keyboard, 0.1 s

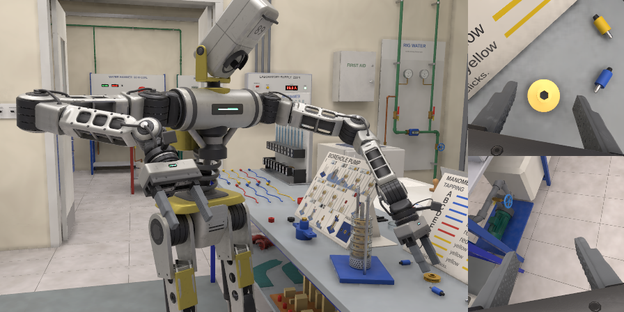R -81 219 757, 46 69 -55, -77 0 -64, 65. L 529 433 1069, 38 85 -37, -70 0 -72, 65. Base. Camera 476, 0 13 99, 100 -1 0

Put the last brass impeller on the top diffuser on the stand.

L> d2 f6 s1
